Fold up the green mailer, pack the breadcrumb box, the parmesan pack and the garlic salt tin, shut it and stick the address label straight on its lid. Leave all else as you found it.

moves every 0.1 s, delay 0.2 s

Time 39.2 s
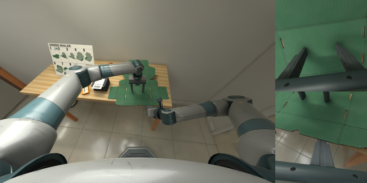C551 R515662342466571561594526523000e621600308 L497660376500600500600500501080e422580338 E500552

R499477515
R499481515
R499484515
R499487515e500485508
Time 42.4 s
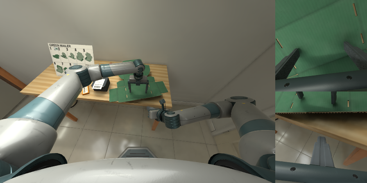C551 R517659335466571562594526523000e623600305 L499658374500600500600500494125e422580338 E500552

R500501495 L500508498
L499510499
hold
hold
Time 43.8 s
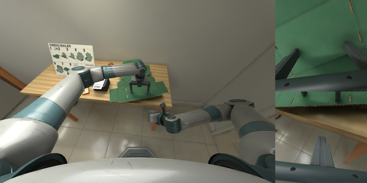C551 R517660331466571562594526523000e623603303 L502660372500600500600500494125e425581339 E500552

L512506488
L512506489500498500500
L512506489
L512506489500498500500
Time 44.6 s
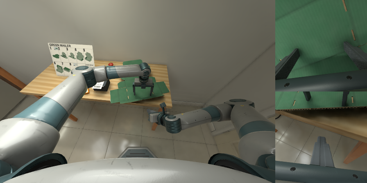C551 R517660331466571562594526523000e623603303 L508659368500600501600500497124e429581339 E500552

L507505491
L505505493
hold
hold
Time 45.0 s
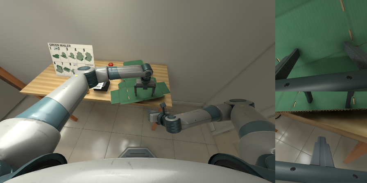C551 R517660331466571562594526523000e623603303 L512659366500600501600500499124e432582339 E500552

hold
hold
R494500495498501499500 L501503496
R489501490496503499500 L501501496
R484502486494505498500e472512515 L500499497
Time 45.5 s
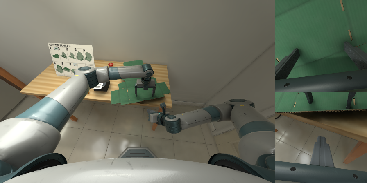C551 R517660331466571562594526523000e623603303 L512659366500600501600500499124e432582339 E500552

R482503484493506498500 L500497496
R482502484493506497500 L499497493499501500500
R482502484493506497500 L499497490
R481502484493506497500 L499498487500502500500
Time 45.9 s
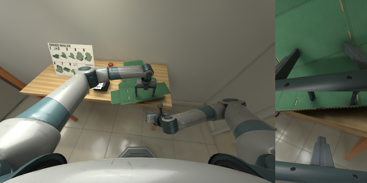C551 R514660328469574559595526518000e616606306 L512659365500600500600500499125e431582339 E500552

R481502484493506498500 L499499485500503500500
R481503484492506498500 L499499484
R483503484493505498500e468512509 L499500483500503500500
R487502488495504498500 L499499483
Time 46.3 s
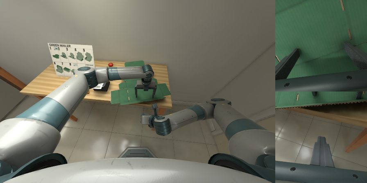C551 R508661323475579555597524510000e606612310 L512659362500600500600500498125e431582339 E500552

L499499483500502500500
L499499483
L499499483
L499500483500501500500
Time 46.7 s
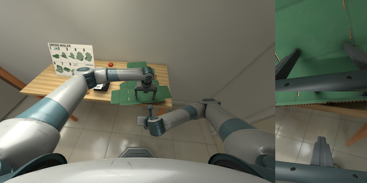C551 R504662319479583551597523503000e597615312 L512659356500600500600500495125e429583338 E500552

L499500484500502500500e498499500
L498500483
L498500483
L498500483500502501500
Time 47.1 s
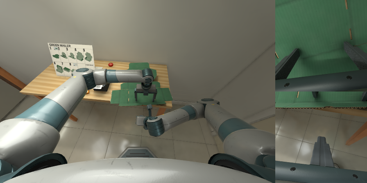C551 R504662319479583551597523503000e597615312 L512659352501600500600499494125e428583338 E500552

L498500483
L498500483
L498500483
L498500483499501500500
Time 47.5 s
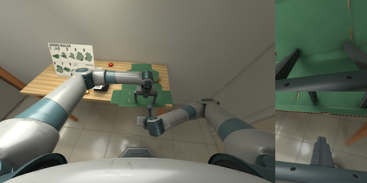C551 R504662319479583551597523503000e597615312 L512659347500600500600500492125e427584338 E500552

L498500483
L498500483500502500500
L499500483
L499500487
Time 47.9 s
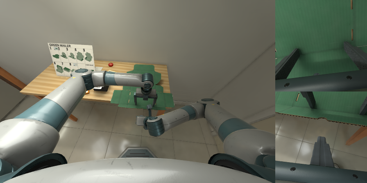C551 R504662319479583551597523503000e597615312 L511659343500600500600500491125e426584337 E500552

hold
hold
hold
hold
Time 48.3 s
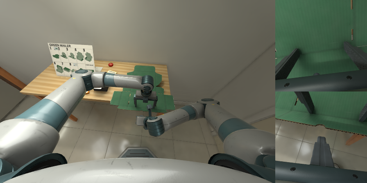C551 R504662319479583551597523503000e597615312 L511659339500600500600500490125e426585337 E500552

L498498505
L497497511
L496496516
L496496519500499500500
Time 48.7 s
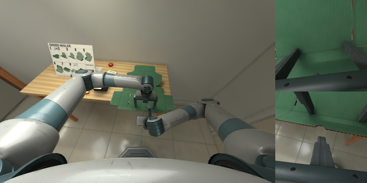C551 R504662319479583551597523503000e597615312 L511659338500600500600500490125e426585337 E500552

L495497525
L494498531
L492499536
L492500537e500492503
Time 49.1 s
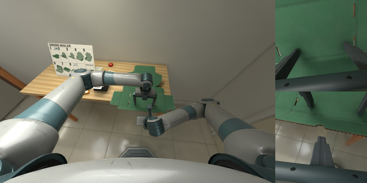C551 R504662319479583551597523503000e597615312 L510658345500600500600500491125e425584338 E500552

L494502527
L496505516
L498507505
L499508500
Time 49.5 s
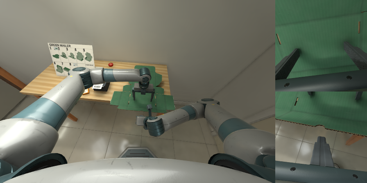C551 R504662319479583551597523503000e597615312 L508658356500600500600500491125e425582338 E500552

L500508499
L500510499500500500500
hold
hold
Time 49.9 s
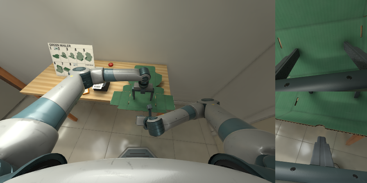C551 R504662319479583551597523503000e597615312 L507660357500600500600500491125e425582338 E500552

hold
R510493506500499500500
R518485511
R519478516
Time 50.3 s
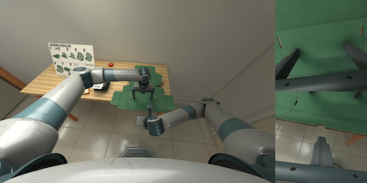C551 R504662320479583551597522503000e597615313 L507660357500600500600500491125e425582339 E500552

R513476517500499500500
R507477518e510477511
R503479519502500500500
R502483518503500500500
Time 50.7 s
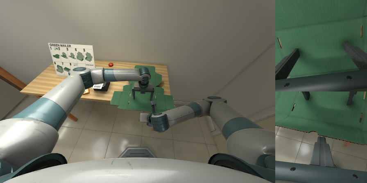C551 R509656324479583551597523504000e604608315 L507660357500600500600500491125e425582339 E500552

R502487518505500500500
R502491517507500499500
R502494518509500499500
R501497518510500499500e500498501
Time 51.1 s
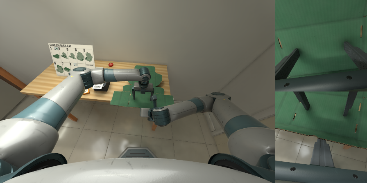C551 R509652329478582553597522505000e605605316 L507660357500600500600500491125e425582339 E500552

R501499519510500499500
R502501519510500499500
R502503519508500499500
R501504517507500499500
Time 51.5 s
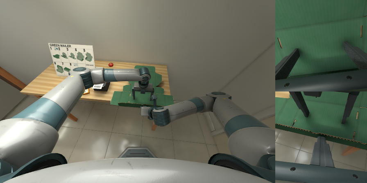C551 R510651334479577560598521507000e605605317 L507660358500600500600500491125e425582339 E500552

R501505516
R501507515504500500500
R501507513
R500506510
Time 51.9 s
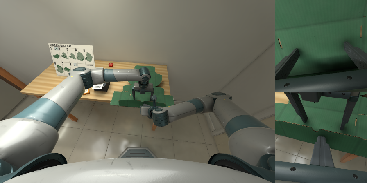C551 R510652339480573565598519509000e606605316 L507660358500600500600500491125e425582339 E500552

hold
R500502504
hold
hold
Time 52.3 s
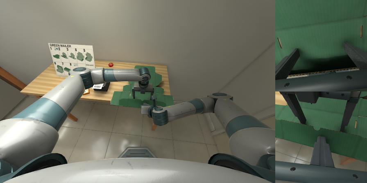C551 R511653342479572567598520509000e607605315 L507660358500600500600500491125e425582339 E500552

R499496494496500500500e498495505
R500492485492500501500
R505494476486498504500
R512499471483496508500
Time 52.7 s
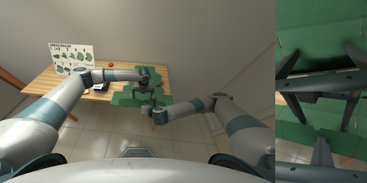C551 R511653341479573566598520509000e607605316 L507660358500600500600500491125e425582339 E500552

R520503472481494511500e554475476
R525505475481494513500
R527504479481494513500
R526503482482495513500
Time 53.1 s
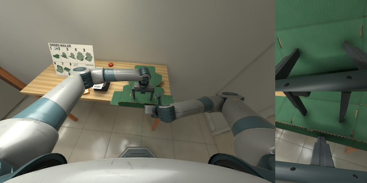C551 R514652333471581551596528509000e614601313 L507660357500600500600500491125e425582339 E500552

R519500487486496510500
hold
hold
hold
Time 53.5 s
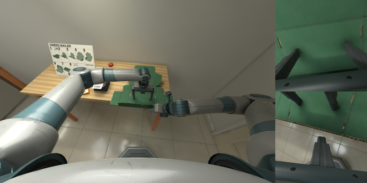C551 R522653328458584534590542507000e634589302 L507660357500600500600500491125e425582339 E500552

hold
hold
R512500499498499505500
R524500498497498509500
R536500498496497513500e546466452
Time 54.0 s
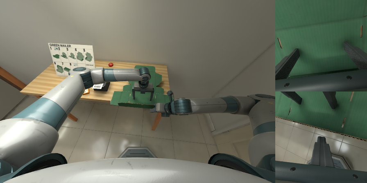C551 R522653327457584533590543507000e635589301 L507660357500600500600500491125e425582339 E500552

R541499498496496514500
R545498500497495516500
R546498503499495516500
R537498511500497513500
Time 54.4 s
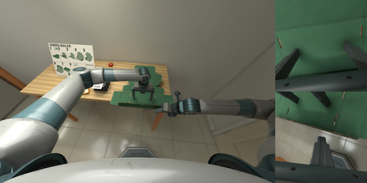C551 R532653327446580528584554508000e649578285 L507659358500600500600500491125e425582339 E500552

R524498519
R511498524501500504500
R504499526
R500499525
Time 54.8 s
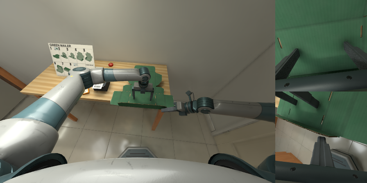C551 R543653329436572525576564510000e655570277 L507659358500600500600500491125e425582339 E500552

R497499525
R493499525
R488499524
R483499521
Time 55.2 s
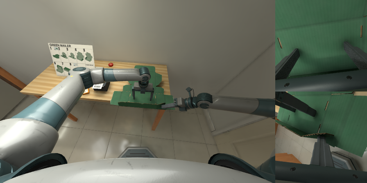C551 R543653337435572525575565511000e653569282 L507659358500600500600500491125e425582339 E500552

R479501519e485507525
R478502514
R480501509
R483500505
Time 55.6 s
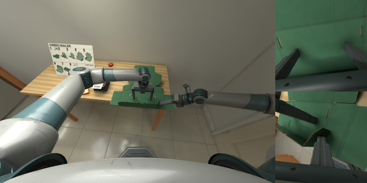C551 R540652343435571525575565511000e650570287 L507660358500600500600500491125e425582339 E500552

R484499502
R485499502
R485499500
hold
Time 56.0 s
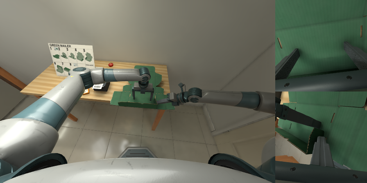C551 R534653345435572525575565511000e647573291 L507660358500600500600500491125e425582339 E500552

R493500499
hold
R498500500
hold
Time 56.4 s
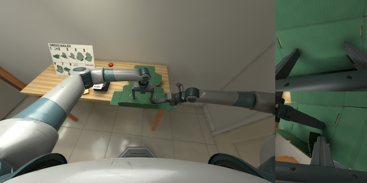C551 R531653345435572525575565511000e646575293 L507660357500600500600500491125e425582339 E500552

hold
R517497501
R535495502
R550494506500500502500
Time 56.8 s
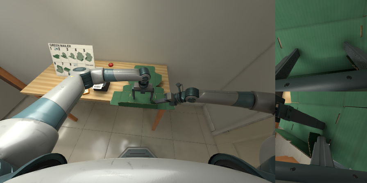C551 R531653345435572525575565511000e646575293 L507660358500600500600500491125e425582339 E500552

R553493510500499504500
R549493518500499506500e516489473
R541493526501499506500
R534494532501499506500 L499510498502501500500
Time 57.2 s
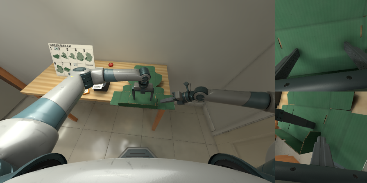C551 R547651348433570525573567511000e652567284 L507660358500600500600500491125e425582339 E500552

R529493535501498505500 L500510498506501499500
R525494540501498505500 L500509498511501499500
R518497549500498506500 L500508498514500499500
R512500559500498507500 L500508498516500498500
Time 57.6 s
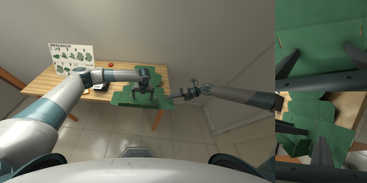C551 R556650357429566524570571512000e653569281 L507660358500600503600500491125e424582339 E500552

R508502566499498508500 L500508498516501498500
R507503569499499509500e466528543 L500508498516501498500
R506503569499499509500 L500508498515501498500
R503504566499499508500 L500508498515501498500
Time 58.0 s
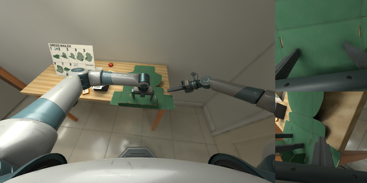C551 R561650377423560521563577514000e646578291 L507659357502598522600500491125e422583338 E500552

R497507557499499506500 L500508497515501498500
R492510548499500504500 L500508497516501498500e501511497
R489513541499500503500 L500508497515501498500
R484512535 L500508497515501499500
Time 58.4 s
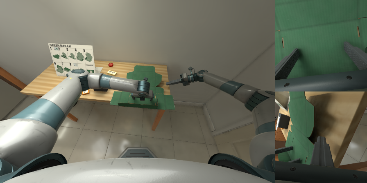C551 R561651394418554519556581513000e636584302 L507659357503593537600500491125e421585337 E500552

R476510526500500501500 L500508497515501499500
R467507518 L499508497515501499500
R461505511 L499508497515501499500
R463503508 L499508497512501499500
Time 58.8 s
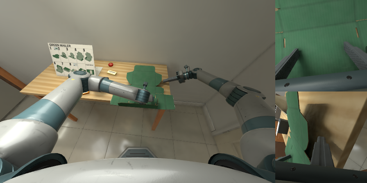C551 R555655405416552518554583513000e621590313 L507658357505583555600500491125e422588336 E500552

R474501505500501500500 L499509497508501499500
hold
hold
R498500500
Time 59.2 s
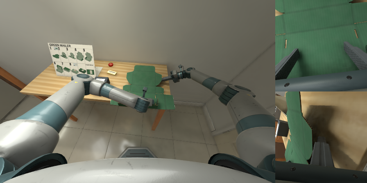C551 R546656407416552519554583513000e617591316 L507657357506576565600500491125e423591335 E500552

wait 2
R499497501
R499494502
R497485500499500500500
R495476497498500500500
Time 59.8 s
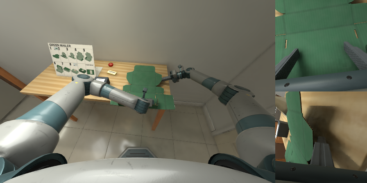C551 R545656407416552519554583513000e617592316 L507657357506575566600500491125e423591335 E500552

R493469494497500500500
R490467492497500500500
R488466488496499500500 L500509497497501500500
R487465484495500501500
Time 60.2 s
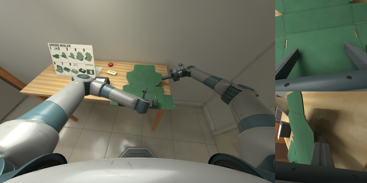C551 R545650407417552519554583511000e619589316 L507657357505575566600500492125e423591335 E500552

R485466480494500501500
R484469476493500501500
R479472471493499501500e513482495
R476477466493499501500 L500510496
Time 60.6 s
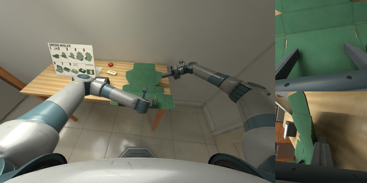C551 R542641403416552516554584507000e625583313 L507657357505575566600500493125e423591335 E500552

R474483460493499501500
R477490456493499501500
R482498454493499501500
R485507455493499501500e513499487
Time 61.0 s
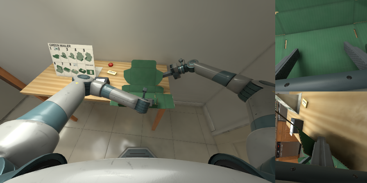C551 R536633392416553512554584501000e631578310 L507658357504575566600500493125e424592335 E500552

R487518462
R490526471
R493532476500500500500
R495534478503499500500
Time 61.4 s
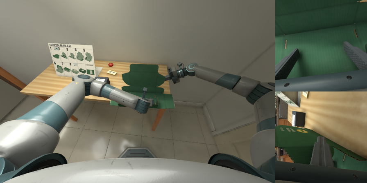C551 R532634381416553509553585496000e635577306 L507658357504575566600500493125e424592335 E500552

R497530480506499499500
R498524483508499499500
R498517485509500498500
R498512487509500498500
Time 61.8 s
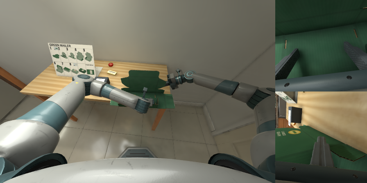C551 R530643374415552510552585498000e636582303 L507657357504575566600500493125e424591335 E500552

R499508490
R499505494504500499500
hold
hold
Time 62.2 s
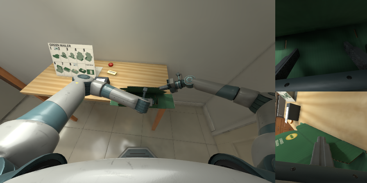C551 R530647370416552515553584506000e638584299 L507657357504575566600500493125e424591335 E500552

hold
hold
R499504498501497499500
R498506496502495499500
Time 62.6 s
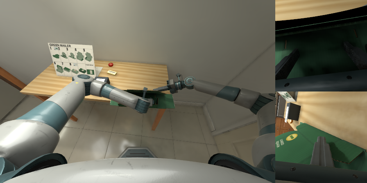C551 R530647370416552516553584507000e639584298 L507657357504575566600500493125e424591335 E500552

R498508495
R498508494502497499500
R498508495
R498508494
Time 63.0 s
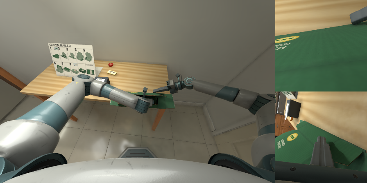C551 R529649369415552513553584511000e638586298 L507657357504575566600500493125e424591335 E500552

hold
hold
hold
hold
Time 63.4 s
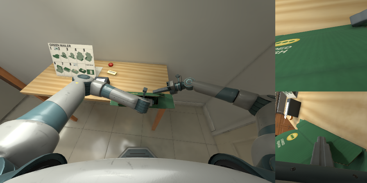C551 R529649368415551514553584512000e638586298 L507657357504575566600500493125e424591335 E500552

R499501503e496497506
R500498508498499499500
R502496515495500499500
R506496520492500498500
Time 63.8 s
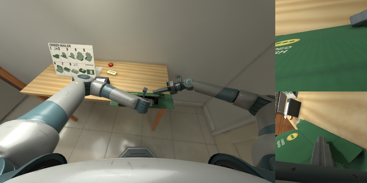C551 R529649368415552513553584512000e638586298 L507658357504575566600500493125e424592335 E500552

R512498521490500497500
R519501522489500496500
R528507523489500496500
R534511524489501495500
